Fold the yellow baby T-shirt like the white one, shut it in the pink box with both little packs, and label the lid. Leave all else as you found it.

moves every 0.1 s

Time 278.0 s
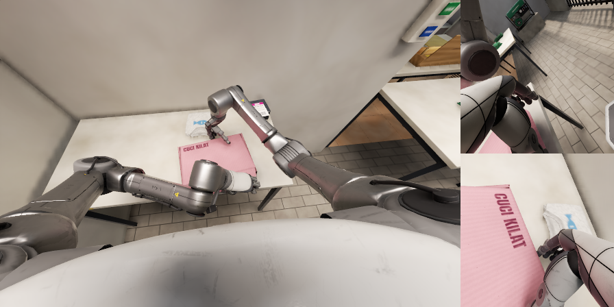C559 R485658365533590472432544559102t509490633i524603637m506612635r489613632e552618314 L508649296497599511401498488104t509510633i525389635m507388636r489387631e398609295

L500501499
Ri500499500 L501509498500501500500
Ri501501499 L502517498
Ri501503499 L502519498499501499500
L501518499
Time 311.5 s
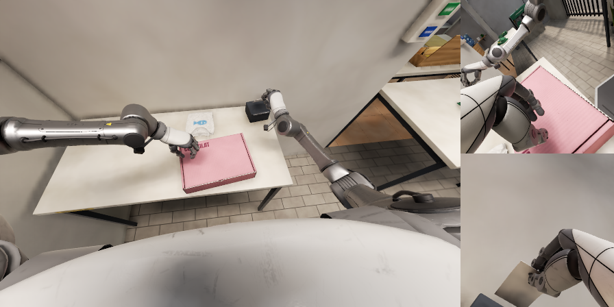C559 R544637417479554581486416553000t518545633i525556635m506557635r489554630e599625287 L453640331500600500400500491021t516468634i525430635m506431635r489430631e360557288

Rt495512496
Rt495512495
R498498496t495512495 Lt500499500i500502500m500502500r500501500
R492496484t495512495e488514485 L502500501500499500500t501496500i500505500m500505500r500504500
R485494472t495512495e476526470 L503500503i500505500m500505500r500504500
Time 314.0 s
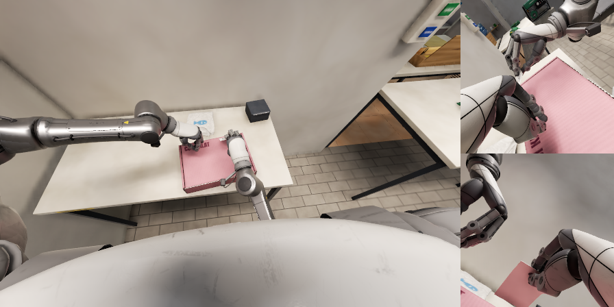C559 R496637349480555581486416553000t518545633i525556635m507557635r489554630e547641219 L460643343500600500403500478000t518455633i526445636m506447635r489444631e366563294

R479512470t494512495e513498488 L504501504500498500500
R481512473t494512495 L504501504
R490509484t494512495 L503500502
R497502494t494512495
Rt494512495 Li499503499
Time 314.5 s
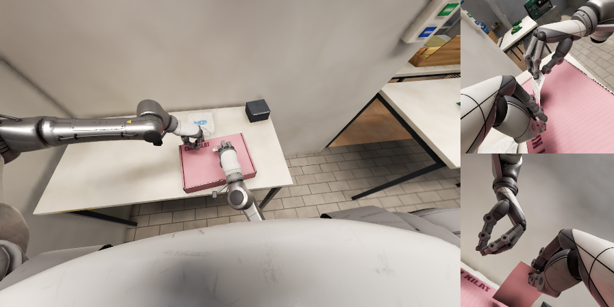C559 R489641340479554581486416553000t518545633i525556635m507557635r489554630e552640215 L460643345500600500403500476000t518455633i526445636m506447635r489444631e367564295

Rt494512496
Rt494512496 L501499499t500497500
Rt494512496
R502500500t494512495 L502499499
Rt494512495 Li499503499
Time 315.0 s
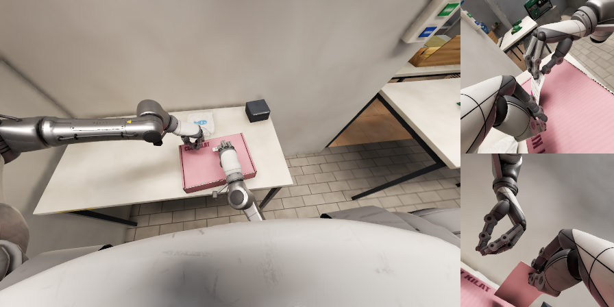C559 R489641341479554581486416553000t518545633i525556635m507557635r489554630e552640215 L461643345500600500403500476000t518455634i525445636m506447635r489444631e367564295

Rt494512495 Lt500497499
R502499499t494512495 Lt500497499
Rt494512495 Lt500497499
Rt494512495 Lt500497499
R501501499t494512496 Li499503499
R501503499t494512496
R501505499t494512496
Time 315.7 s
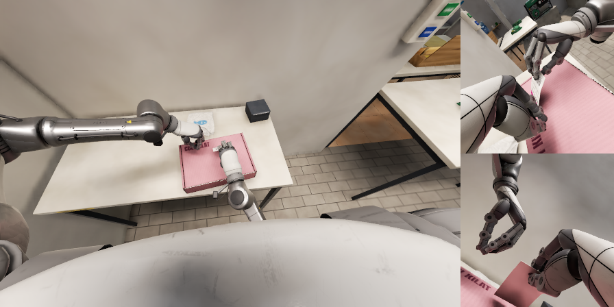C559 R490641341479555581486416553000t518545633i525556635m507557635r489554630e553641215 L461643345500600500403500476000t518455634i525445636m506447635r489444631e367564295

R501505499t494512495
R502505499t494512495
R502505498500501500500t494512495
R502505497t494512495
R501504495t494512495
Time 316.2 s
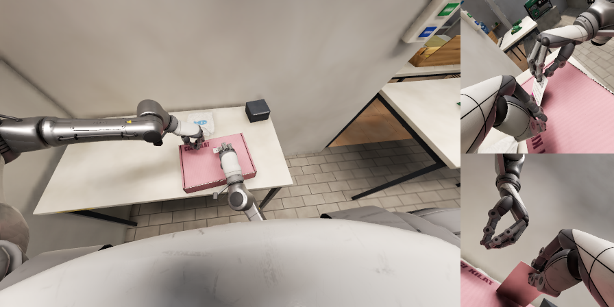C559 R490644340480554581487416553000t518545633i525556635m507557635r489554630e555641216 L461643345500600500403500476000t518455634i525445636m506447635r489444631e367564295

R502504495t494512495
R502504495t494512496 Li500502499
R502503495t494512496 Lt500498499
R502504495t494512496
R502504496t494512495
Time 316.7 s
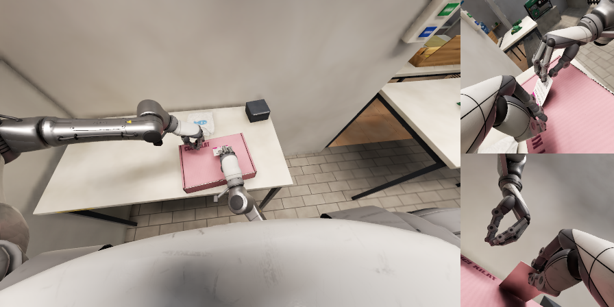C559 R490647338480554581487416553000t518545633i525556635m507557635r489554630e558641216 L461643345500600500403500476000t518455634i526445636m506447635r489444631e367564295

R502504496t494512495
R502504496t494512495
R502505496t494512495 Li499503499
R501505496t494512495
R501504496t494512495
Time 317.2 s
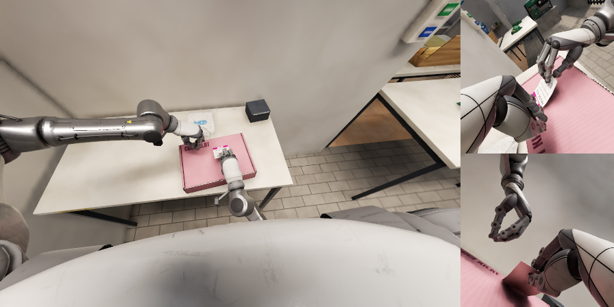C559 R491649336480554581487416553000t518545633i525556635m507557635r489554630e561641216 L461643345500600500403500476000t518455634i525445635m506447635r489444631e367564295

R502504496t494512496 Lt500497499
R502504496t494512496
R502505496t494512496m500496499
R502505497t494512495
R502505497t494512495
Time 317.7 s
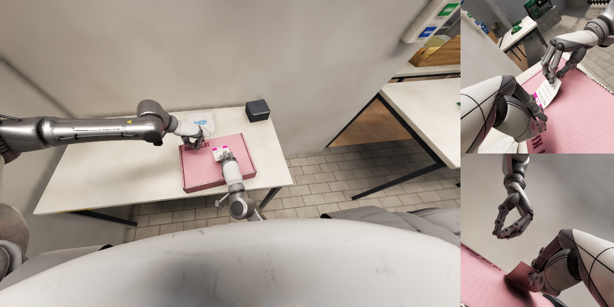C559 R491652335480554582487416553000t518545633i525556635m507558635r489554630e563641216 L461643345500600500403500476000t518455634i525445635m506447635r489444631e367564295

R501505496t494512495
R501504496t494512495
R501504497t494512495
R502505497t494512495
R502504498t494512496m499496498
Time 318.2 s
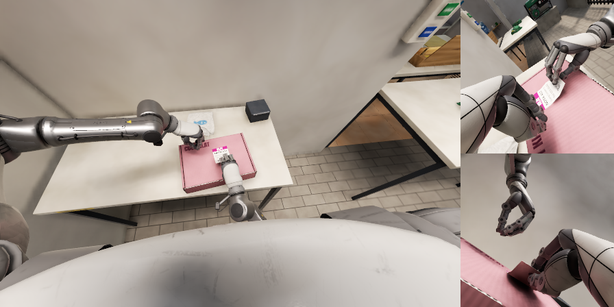C559 R491655333480554581487416553000t518545633i525556635m507557635r489554630e565641217 L461643345500600500403500476000t518455634i525445635m506447635r489444631e367564295

R501502499t494512496
Rt494512496
Rt494512495m500495497
Rt494513495
Rt494513495 L502499500
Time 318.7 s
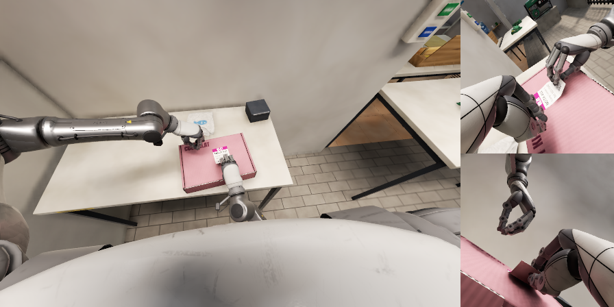C559 R491656333480555581487416553000t518545633i525556635m507557635r489554630e565641217 L461643345500600500403500476000t518455634i525445635m506447635r489444631e367564295

Rt494512496 L504500500
Rt494512496 L506500500500499500500
Rt494512495 L507501500
Rt494512495 L507500501
Rt494512495 L507500501
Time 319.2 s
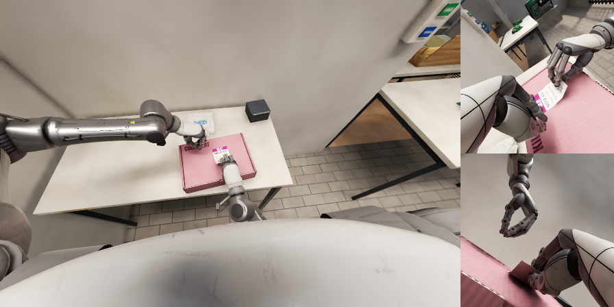C559 R491656333480555581487416553000t518545633i525556635m507557635r489554630e565641217 L463644346500600500403500475000t518455634i525445635m506447635r489444631e368566297

Rt494512495 L507500501
Rt494513495 L506501500
Rt494513495 L506501500
Rt494512496 L506501500
Rt494512496 L506501501
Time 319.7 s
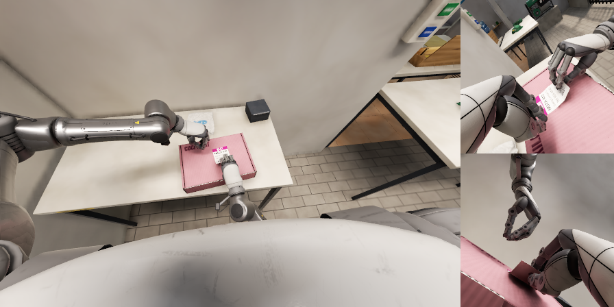C559 R491655333480555581487416553000t518545633i525556635m507557635r489554630e565641217 L466644346500600500403500475000t518455634i525445635m506447635r489444631e370567298

Rt494513495 L507501500
Rt494513495 L507501500
Rt494513495 L506501500
Rt494512495 L506501501
Rt494512495 L506501500
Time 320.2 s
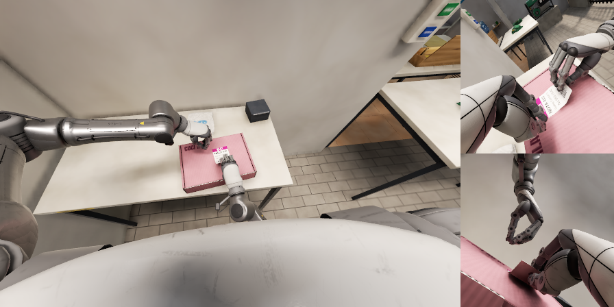C559 R491656333480555581487416553000t518545633i525556635m507557635r489554630e565641217 L469645347500600500403500475000t518455634i525445635m506447635r489444631e372569300

Rt494512495 L506501500
Rt494512495 L506501500
Rt494512495 L506501501
Rt494513496 L506502501
Rt494513496 L506502500
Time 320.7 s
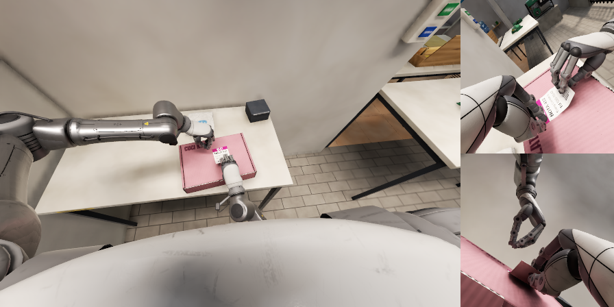C559 R491656333480555581487416553000t518545633i525556635m507557635r489554630e565641217 L471647348500600500403500475000t518455634i525445635m506447635r489444631e374571301

Rt494513496 L507502500
Rt494512495 L506502500
Rt494512495 L506502500
Rt494512495 L506502500
Rt494512495 L506501501
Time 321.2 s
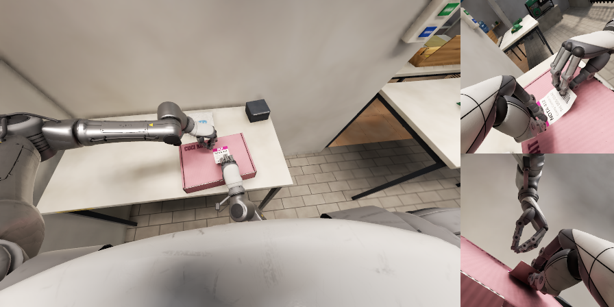C559 R491656333480555581487416553000t518545634i525556635m507557635r489554630e565641217 L474648348500600500403500475000t518455634i525445635m506447635r489444631e377573303

Rt494512495 L506501501
Rt494512495 L506502500e505499505
Rt494512495 L505503500e505501504
Rt494512495 L505502500e505503503
Rt494512496 L506502500e505504503
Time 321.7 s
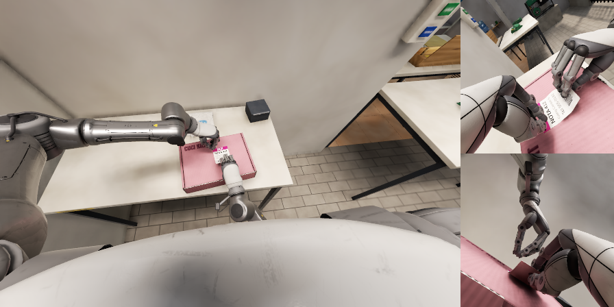C559 R491656333480555581487416553000t518545633i525556635m507557635r489554630e565641217 L477649349500600500403500475000t518455634i525445635m506447635r489444631e379574304

Rt494512496 L506502500
Rt494512495 L506503500
Rt494512495 L505503500
Rt494512495 L505503500
Rt494512495 L505502500
